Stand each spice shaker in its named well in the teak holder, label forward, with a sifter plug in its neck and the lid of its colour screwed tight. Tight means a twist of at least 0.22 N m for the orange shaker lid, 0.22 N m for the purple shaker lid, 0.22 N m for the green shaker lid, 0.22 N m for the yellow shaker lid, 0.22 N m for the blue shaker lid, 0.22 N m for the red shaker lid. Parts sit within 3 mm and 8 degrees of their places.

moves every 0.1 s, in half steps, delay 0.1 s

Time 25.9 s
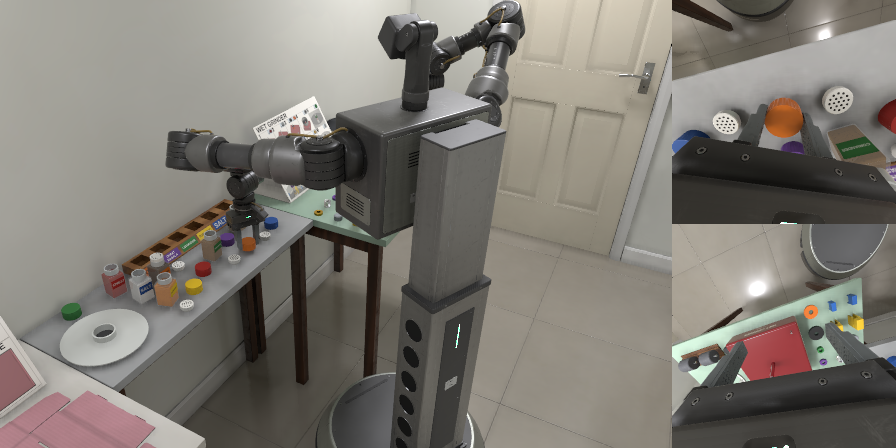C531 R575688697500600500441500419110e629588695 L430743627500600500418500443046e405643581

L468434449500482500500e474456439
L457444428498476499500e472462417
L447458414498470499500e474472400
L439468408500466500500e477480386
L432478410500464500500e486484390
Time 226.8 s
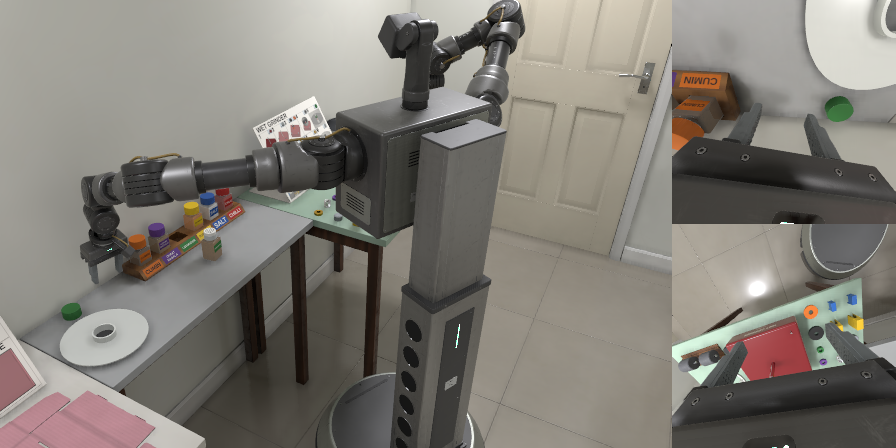C531 R575688697500600500441500419110e629587695 L339733564480597517435500424060e399639521

L425534437504494506500
L434532443504496506500
L453526461
L472520477
L488510493
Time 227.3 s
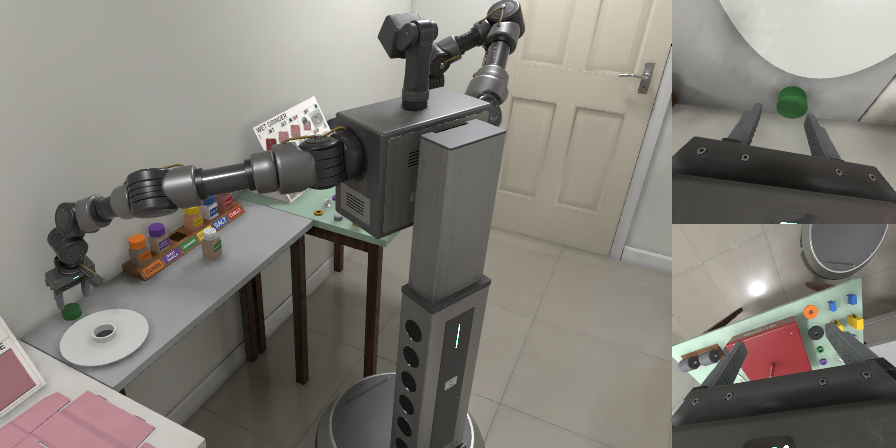C531 R575688697500600500441500419110e629587695 L323741549476595520438501422060e399649531

hold
hold
hold
hold
hold
hold
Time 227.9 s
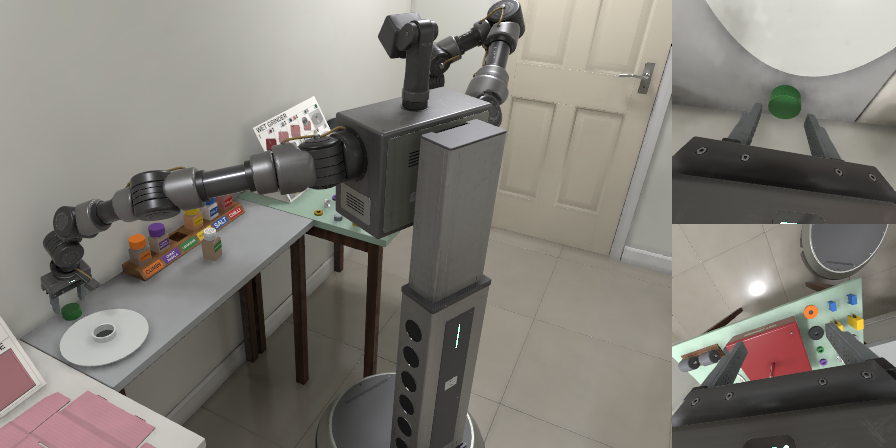C531 R575688697500600500441500419110e629587695 L322742549476595519438500422060e399650532

L500508500
L501516498
L500524500
L500530500
L501526503
L500518500
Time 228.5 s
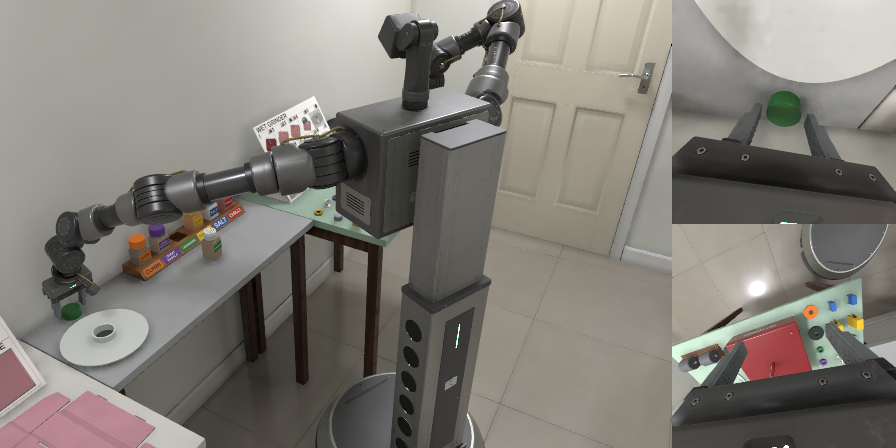C531 R575688697500600500441500419110e629587695 L322747549476595519438500422060e399656535

L500510500
hold
hold
L500498500500500500473
hold
hold
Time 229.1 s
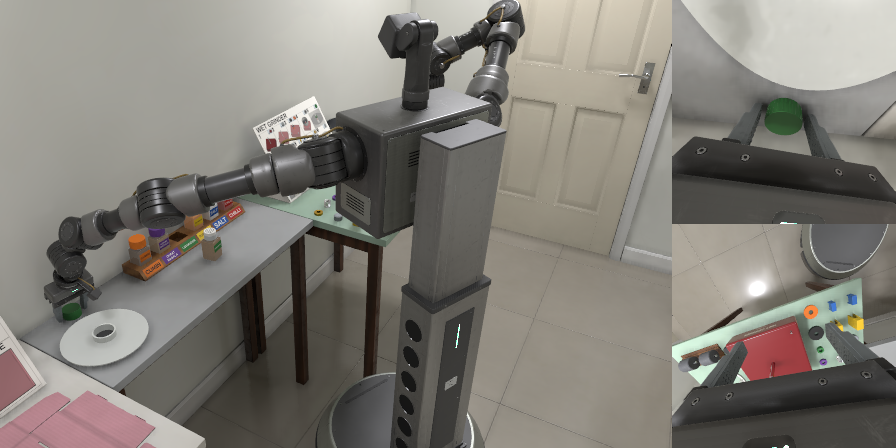C531 R575688697500600500441500419110e629587695 L322749549476595520438500422060e400657536

hold
hold
hold
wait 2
L509490505
L520480516
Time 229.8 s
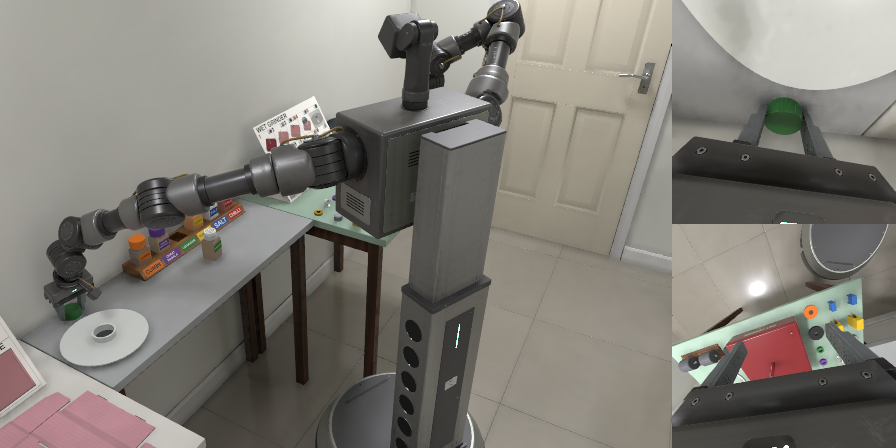C531 R575688697500600500441500419110e629587695 L322748549476595519438500421046e399656535

L540470535
L561466553500502500500e503436435
L575464567500504500500
L584468572501506498500
L585470575501508498500
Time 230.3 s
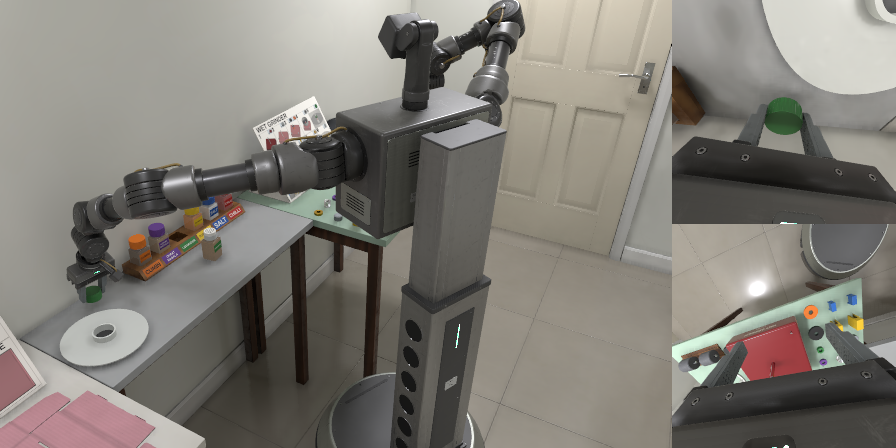C531 R575688697500600500441500419110e629587695 L338740563475595520437500423046e400642520

L585470575501508498500
L583472574501508498500
L583472574498508499500e499486504
L585472575498508499500e494484515
L587472576501510498500e493488525
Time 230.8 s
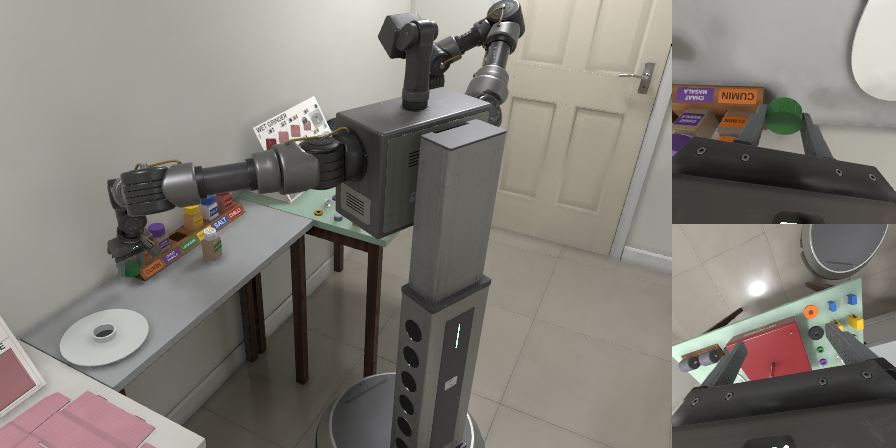C531 R575688697500600500441500419110e629587695 L360732582477595521431499427046e400638518

L583474574501508498500e491488531
L583474574501508498500
L583474574500508500500
L585476575500508500500
L587476576498508499500
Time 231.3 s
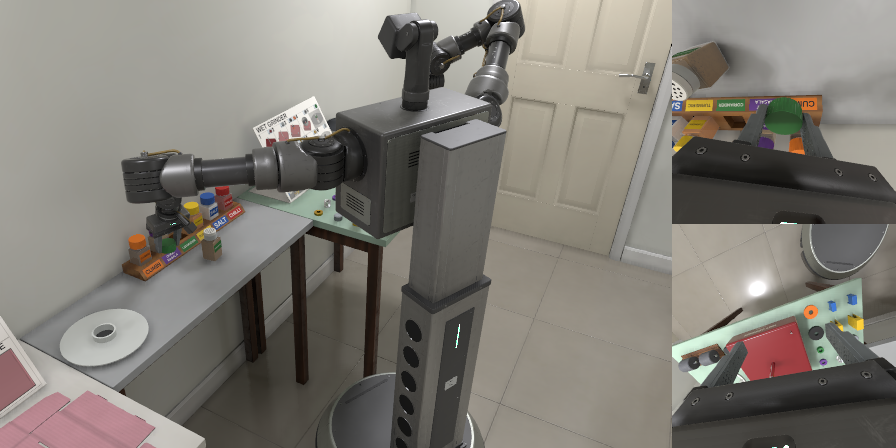C531 R575688697500600500441500419110e629587695 L382725601478595523426500433046e398636528

Re498500499 L585478575499506497500e490484577
L580480571501506498500
L574484564500504500500
L554492548
L534498530
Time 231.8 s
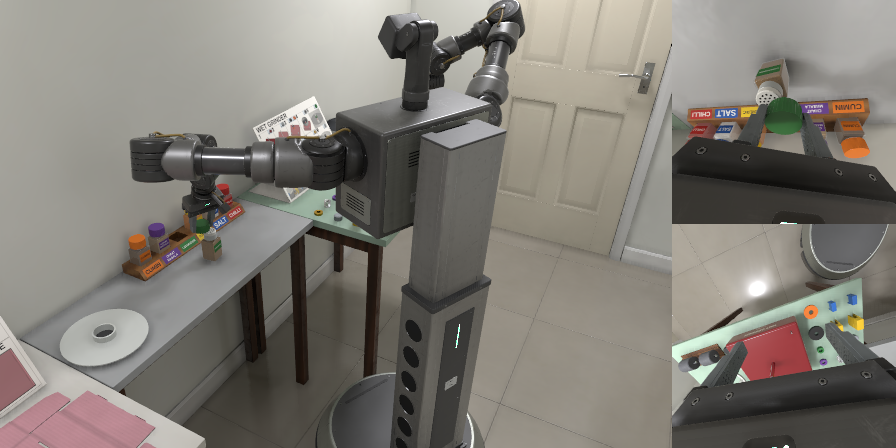C531 R575688697500600500441500419110e629587695 L402721618479595523424499436046e397633548

L517500513
hold
hold
L500500500
hold
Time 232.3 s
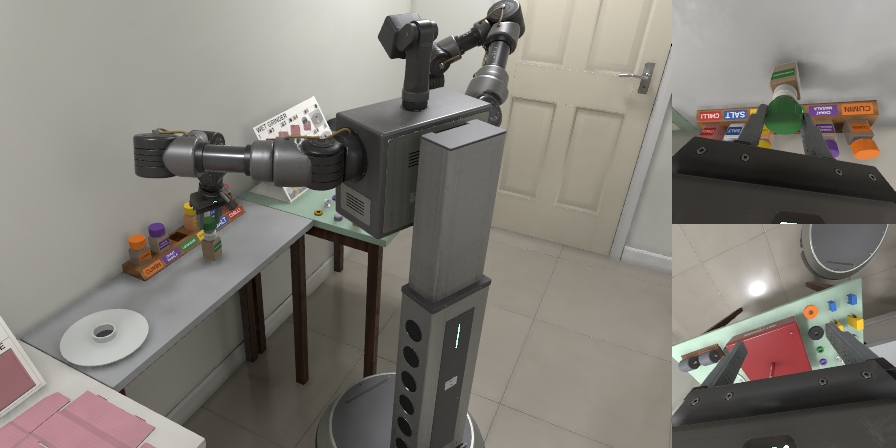C531 R575688697500600500441500419110e629587695 L404721619480595523423500436046e397633550

hold
hold
hold
L500512500
L499524502500502500500
L499530502
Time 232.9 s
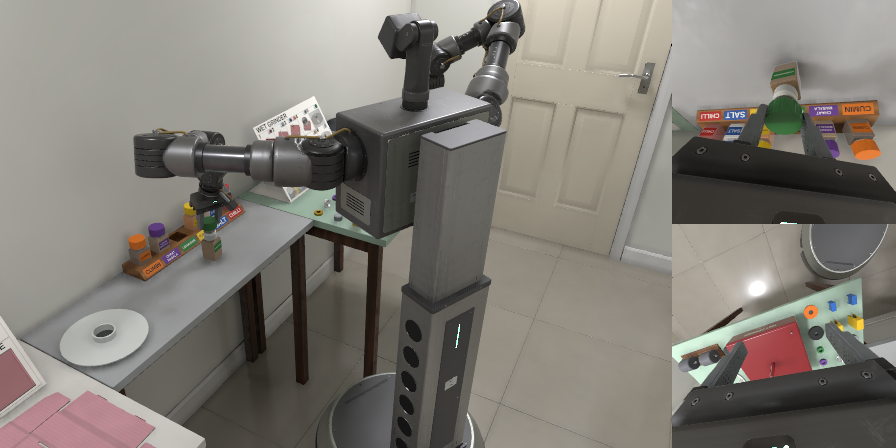C531 R575688697500600500441500419110e629587695 L404723620480595523423500436046e397635551

L500530500
L501528498
L500524500e500510504
L502514501e500504504
Le500502504
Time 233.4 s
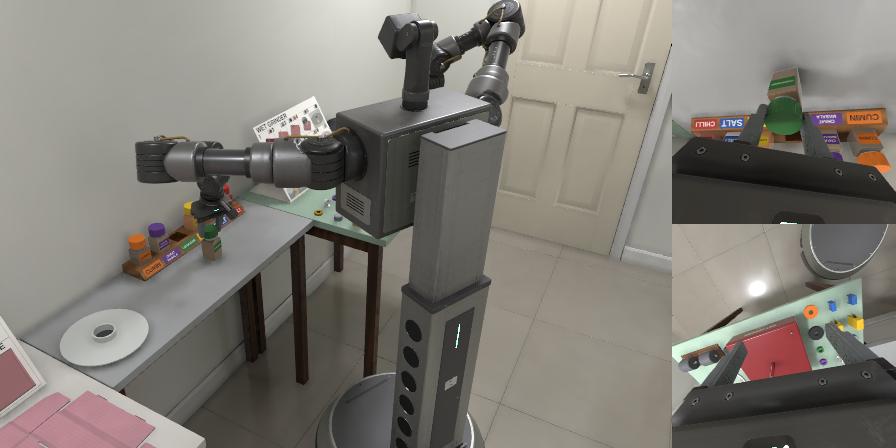C531 R576688696500600500441500419110e629587695 L404728620480595524423500436046e397638551

hold
hold
hold
hold
L500512500499520497500
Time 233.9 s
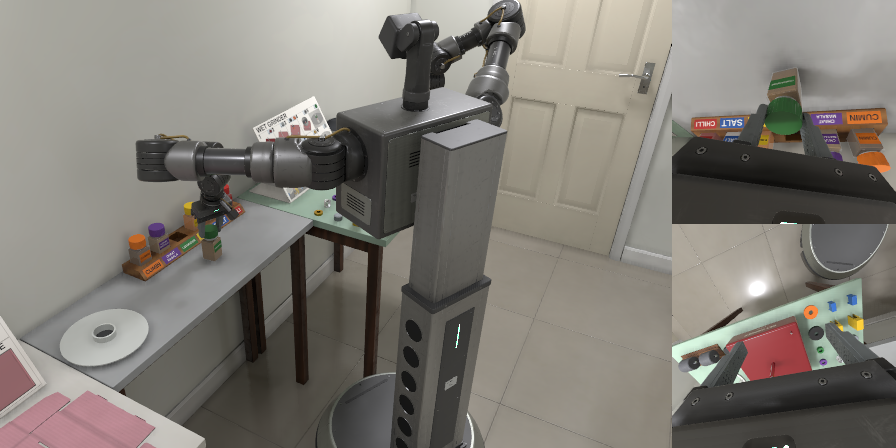C531 R576688697500600500441500419110e629587695 L404728620480595524423500436046e397637552

L500512500499544497500
L502514501498566499500
L503512499500578500500
L503512499500574500500e500496477
L501510498498560499500e501498487
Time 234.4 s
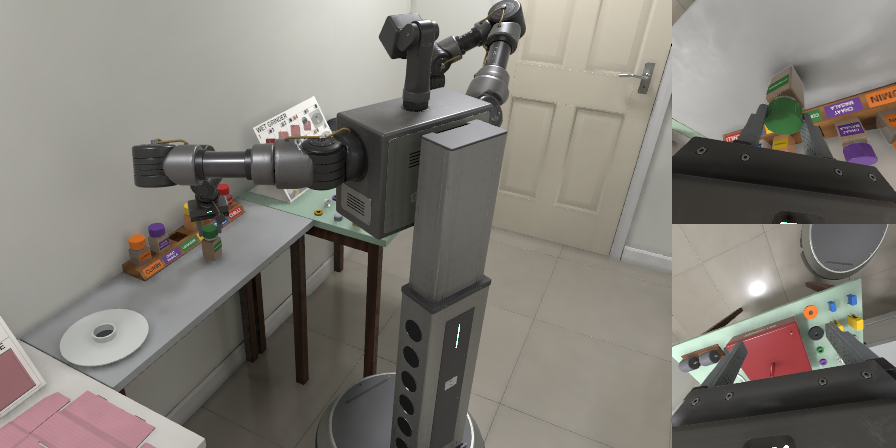C531 R576688696500600500441500419110e629587695 L404728620493595531402500479046e397637543

L501506498498536499500e500496500
L501504498
hold
hold
hold
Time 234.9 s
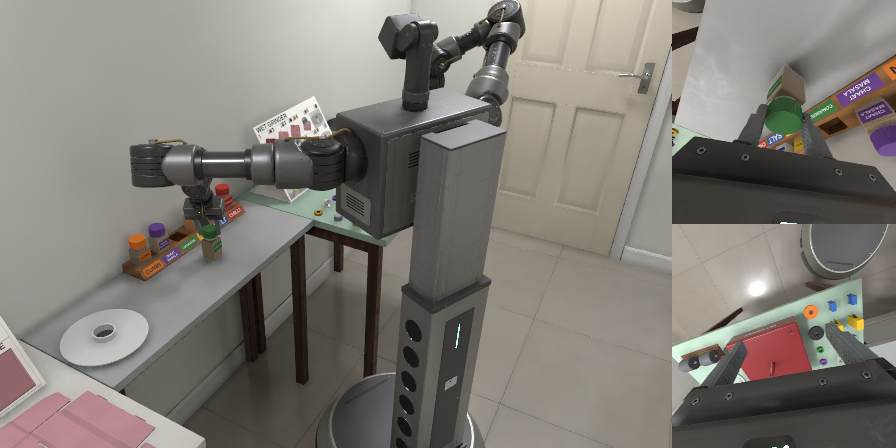C531 R575688697500600500441500419110e629587695 L404728620500595531400500500046e397637543

hold
hold
L500500500500500500500
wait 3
L500500500500500500515
L500500500500500500510
hold
hold
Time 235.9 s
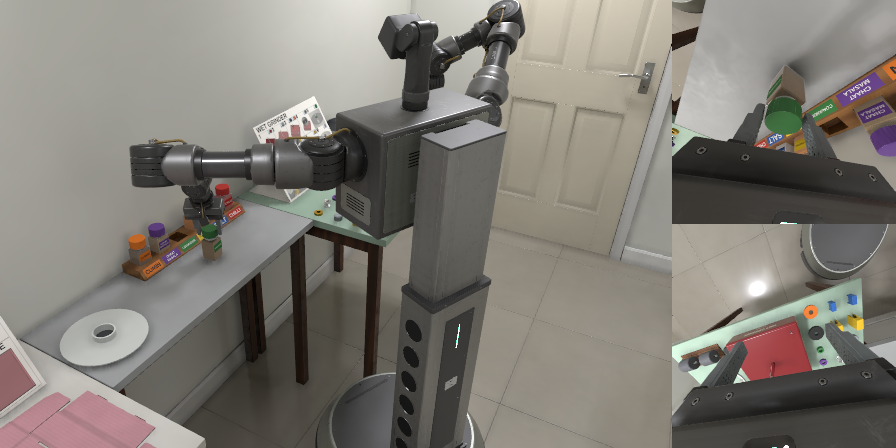C531 R575688697500600500441500419110e629587695 L404728620500595532400500500061e397637543

hold
hold
L500500500498496499500
L501502498494488500500
L499502497490472498500
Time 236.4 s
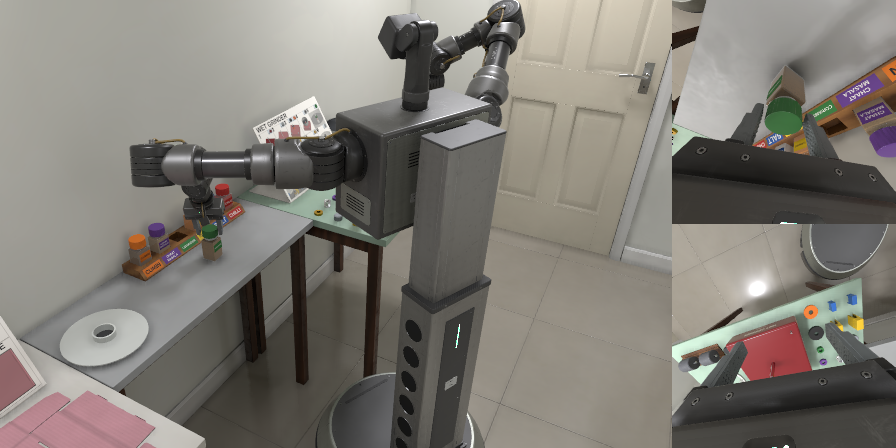C531 R575688697500600500441500419110e629587695 L404729620499595530400500497056e397636544

L500498500486452497500
L500498500481432495500
L500498500476418491500e504490574
L501500498475414486500
L500500500480418486500
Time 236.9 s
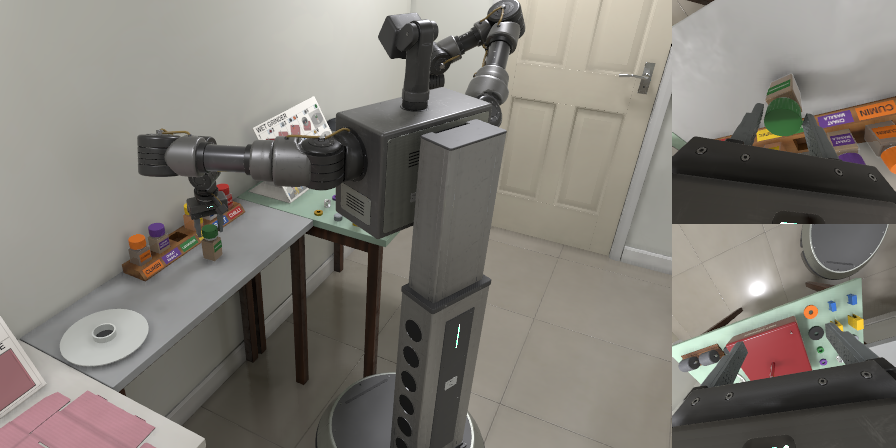C531 R575688697500600500441500419110e629587695 L404728620494599510420501440056e398635558

L501502498483430487500
L501500498491452490500
L501498498494472493477
L500498500499488497500
hold
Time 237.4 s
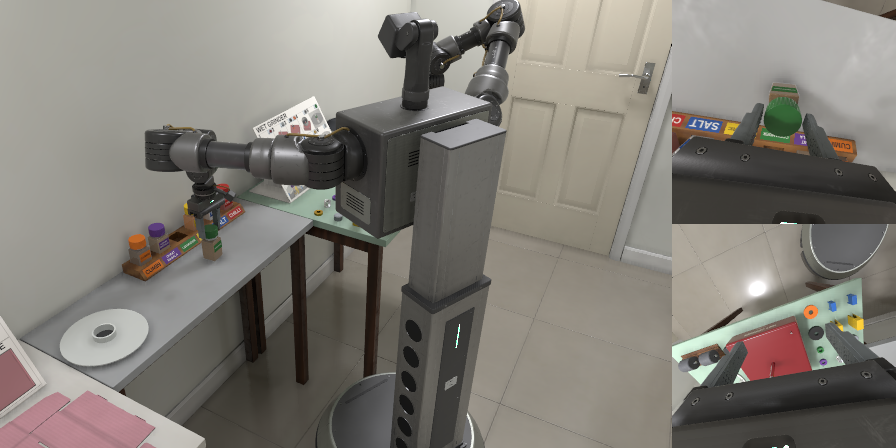C531 R575688697500600500441500419110e629587695 L404728619500600500449500414052e399636564

L500500500500500500500
Le499494504
hold
hold
hold
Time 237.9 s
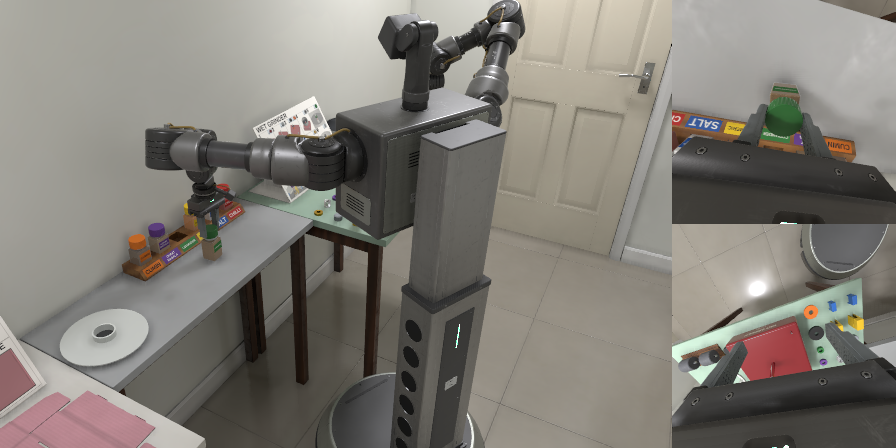C531 R575688697500600500441500419110e629587695 L404728620500600500449500414046e399635564

hold
L501506498
L500512500500504500500
L500512500500528500500
L500512500500556500500
L500512500501584498500e499492502
L500514500498602499500e501490509
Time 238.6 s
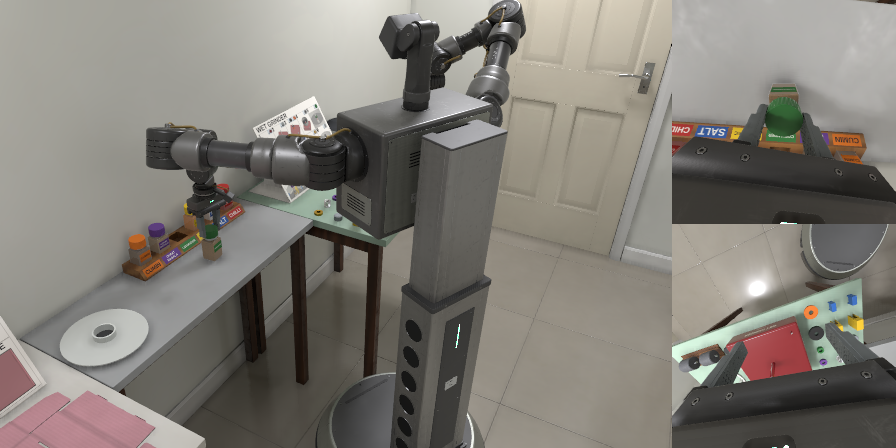C531 R576688697500600500441500419110e629587695 L404728620499600500428500430046e399634565

L500514500500612500500e502488507
L501514498500614500500
L500514500498614499500
L500514500498614499500
L500514500500614500500e502486507
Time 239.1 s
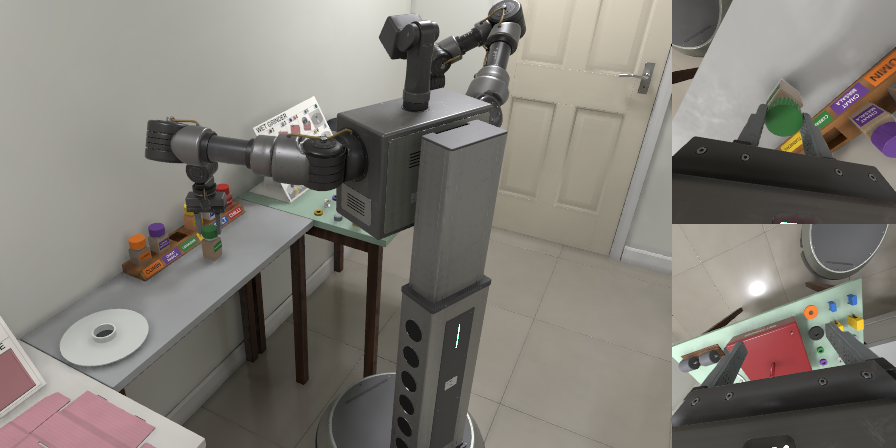C531 R576688697500600500441500419110e629587695 L404728620500600500402500522046e399631566

L501514498500614500500
L500514500498614499500
L500514500498614499500
L501514498500614500500e500504500
L501514498500614500500
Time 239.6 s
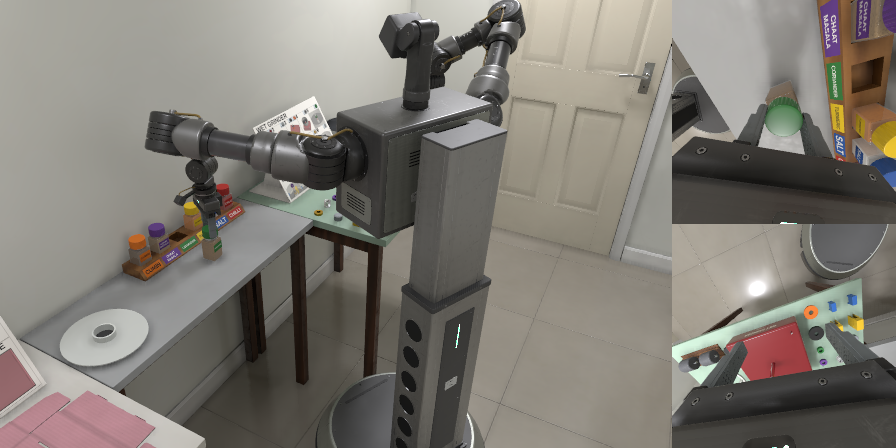C531 R576688697500600500441500419110e629587695 L404729620500600500467500594046e400627568

L501514498500614500500e499508497
L501514498500614500500e499510497
L501514498500614500500
L501514498498616499500e498508499
L501514498498616499500
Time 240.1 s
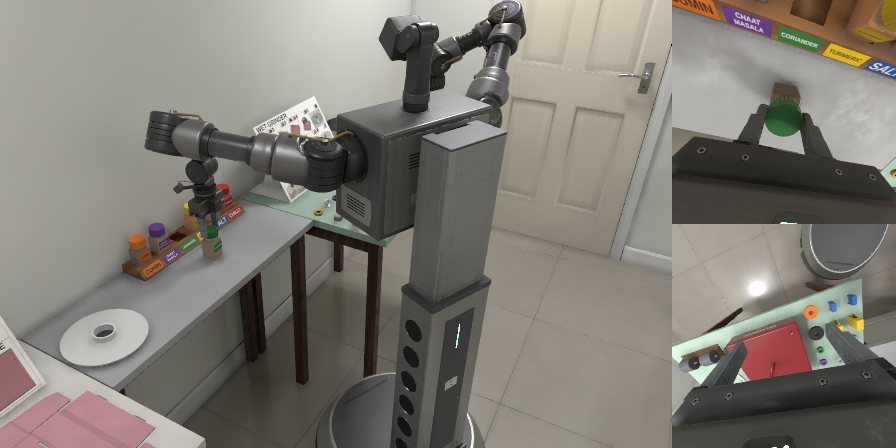C531 R576688697500600500441500419110e629588695 L404729620500600500562500578046e400628568

L501514498500614500500
L501514498500612500500e498510499
L501514498500614500500
L499514497499614497500e498510499
L499514497499614497500e499508497
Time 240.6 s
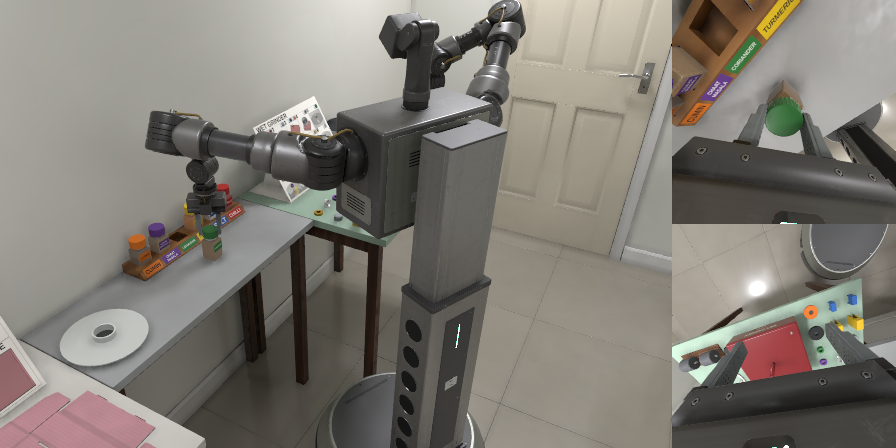C531 R576688697500600500441500419110e629587695 L404729620500600500599500488046e400627568

L499514497500614500500
L499514497500614500500e499508497
L499514497500614500500e498508499
L499512497500610500500
L499512497500596500500
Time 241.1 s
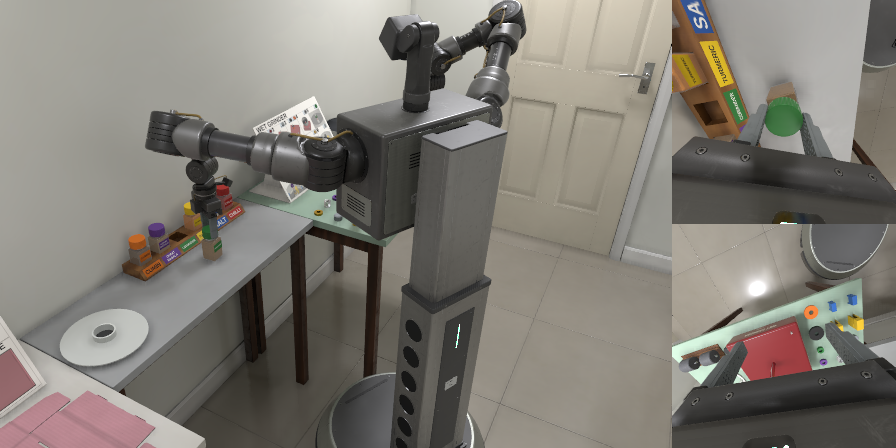C531 R576688697500600500441500419110e629587695 L404729620500600500543500410046e400627568

L499510497500576500500
L499506497500544500500
L498504499
hold
hold
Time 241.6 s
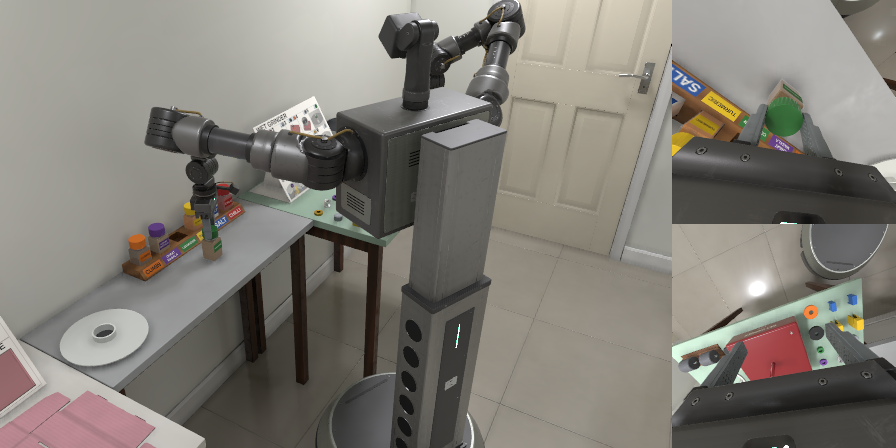C531 R575688697500600500441500419110e629587695 L404729620500600500499500400046e400626568

hold
hold
hold
L500500500
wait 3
L500500500500500500515
L500500500500500500510
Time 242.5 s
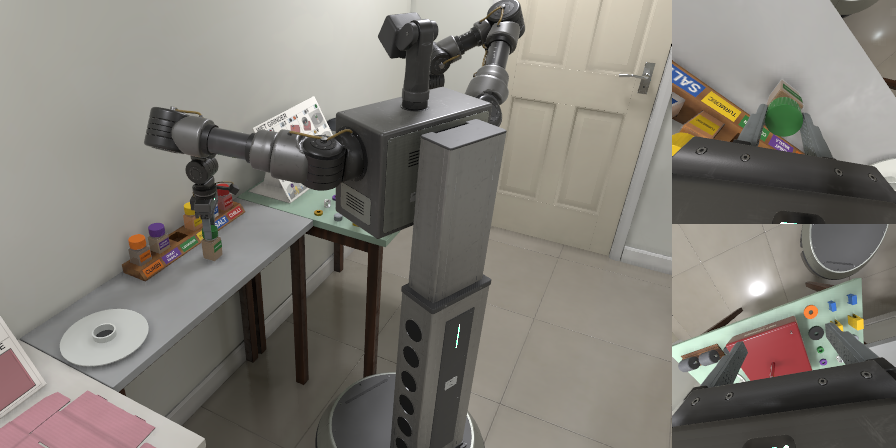C531 R575688697500600500441500419110e629587695 L404729620500600500499500400046e400626568

hold
hold
hold
hold
L500500500500490500500
L498502499500466500500
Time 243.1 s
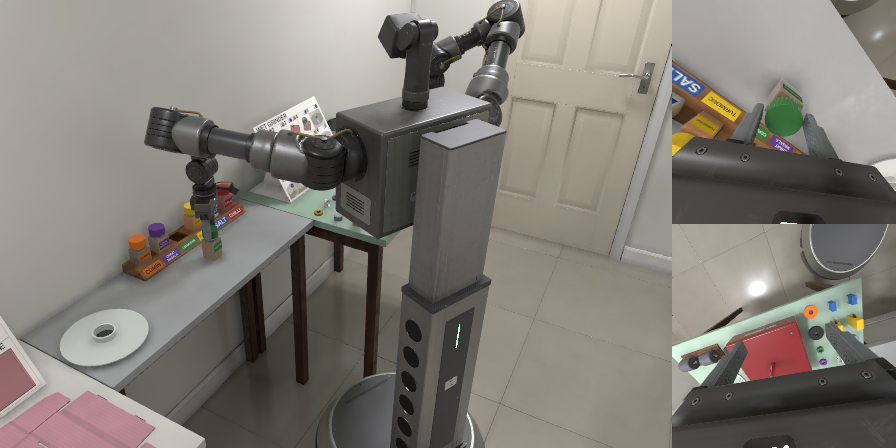C531 R575688697500600500441500419110e629587695 L404729620500600500500500400056e400626568

L499502497500438500500
L501502498500414500500
L502500501500396500500
L500500500500392500500
L500500500500390500500
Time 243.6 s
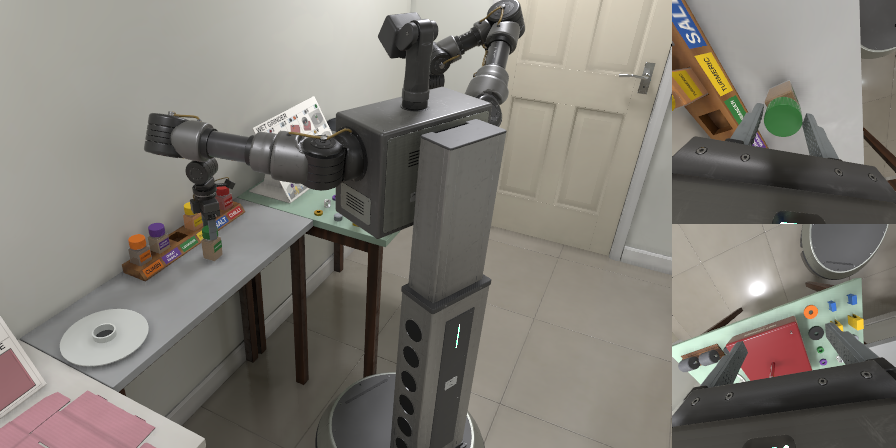C531 R575688697500600500441500419110e629587695 L404729620500600500563500423056e400630567

L501500498500390500500e500514496
L500500500500390500500
L500500500500388500500
L500500500500390500500
L500500500500390500500e498512495
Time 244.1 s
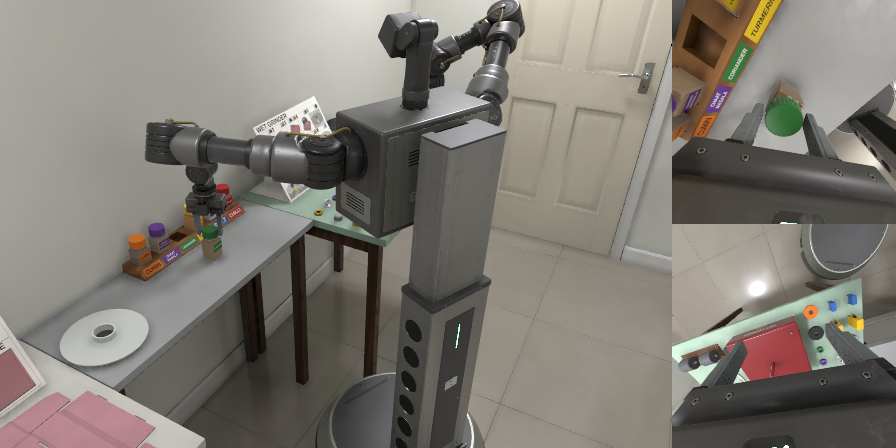C531 R575688697500600500441500419110e629587695 L404729619500600500599500511056e399634565

L500500500500390500500
L502500501500390500500
L500500500500390500500
L501500498500390500500e499506497
L500500500500390500500e499498502
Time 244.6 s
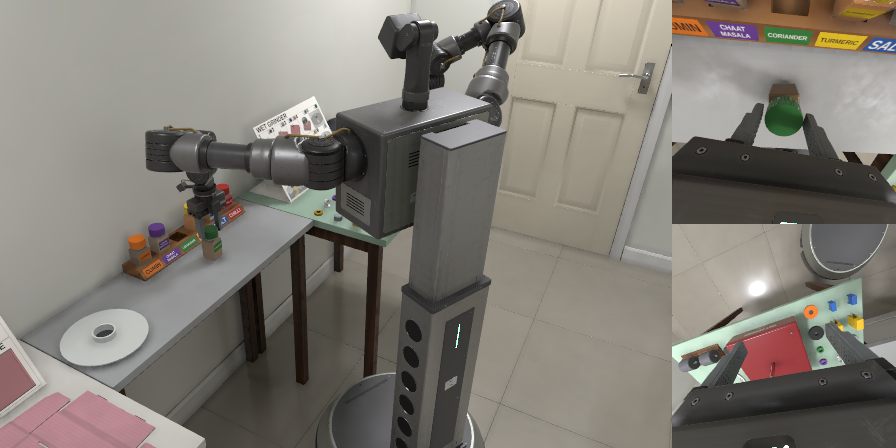C531 R575688697500600500441500419110e629587695 L404729620500600500545500589056e399637564

L500500500500390500500e499496504
L500500500500390500500
L500500500500390500500e499502502
L501500498498390499500e501496503
L500500500500390500500
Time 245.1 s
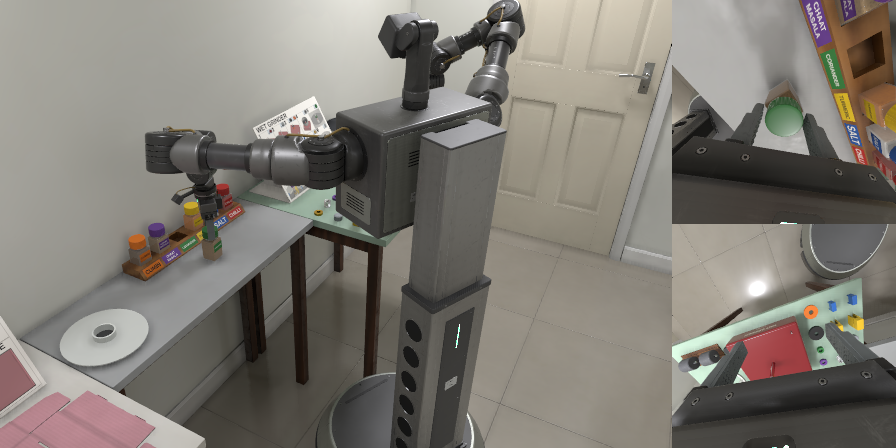C531 R575688697500600500441500419110e629587695 L404729619500600500450500586056e399637564

L500500500500390500500e497506501
L500500500500390500500e499492504
L502498501500390500500
L500498500500390500500e500500500
L500500500500390500500e499502502
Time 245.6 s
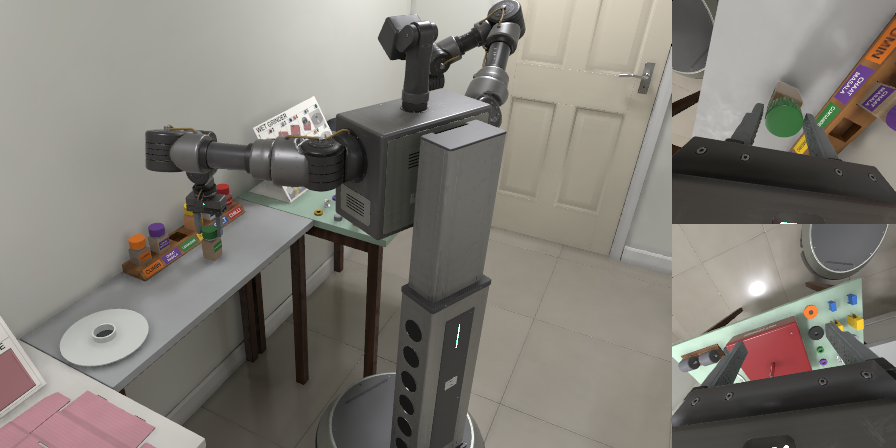C531 R575688697500600500441500419110e629587695 L404729620500600500400500505056e399637564

L500502500500390500500e501492503
L501502498500396500500
L500498500500412500500
L500500500501436498500
L500500500501468498500
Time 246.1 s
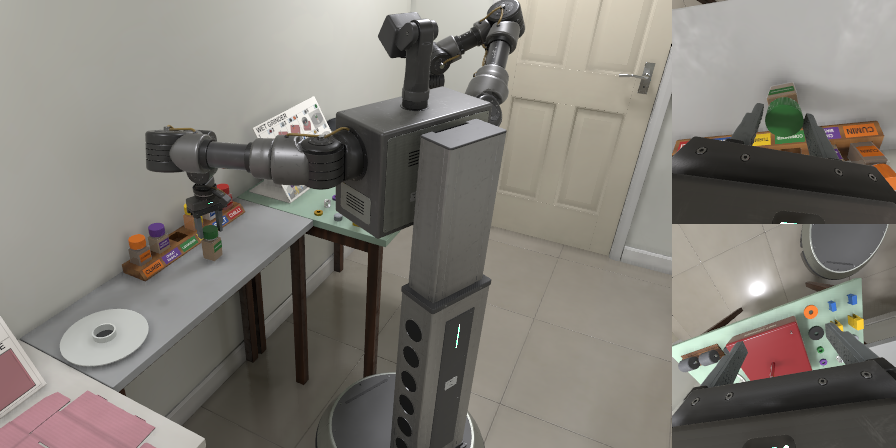C531 R575688697500600500441500419110e629587695 L404729620500600500433500426056e399638564

L500500500500490500500
hold
L502500501500500500477
hold
hold
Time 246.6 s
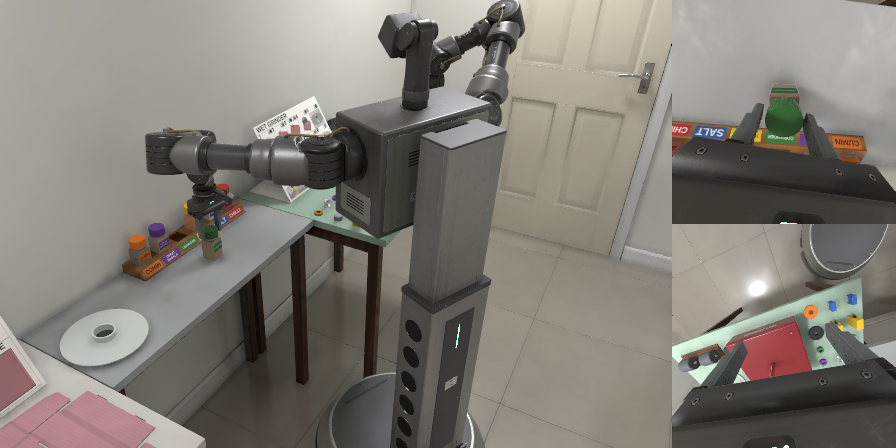C531 R575688697500600500441500419110e629587695 L404729620500600500440500420056e399638564

hold
hold
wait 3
L500506500
L500510500500506500500
L500512500500528500500
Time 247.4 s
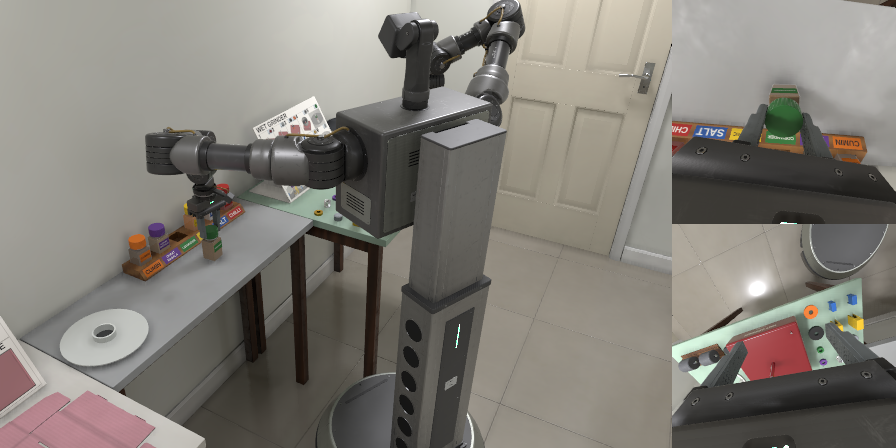C531 R576688697500600500441500419110e629587695 L404729620500600500439500421046e399638564

L500512500500554500500
L500512500500580500500e500492504
L500512500500600500500e502488505
L500512500500610500500e502488507
L500512500500612500500e502490507
